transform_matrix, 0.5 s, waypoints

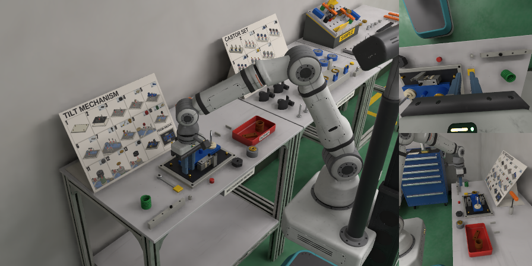R 455 345 107, 0 -1 -100, 8 100 -1, 20. Camera -320 1263 1081, 51 -64 -57, -78 -62 0
matrix: -0.997 0.076 0.003 0.455 0.076 0.997 -0.006 0.345 -0.003 -0.006 -1.000 0.107; gripper: 0.020

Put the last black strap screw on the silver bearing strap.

matrix: -0.997 0.076 0.003 0.437 0.076 0.997 0.000 0.450 -0.003 0.000 -1.000 0.079
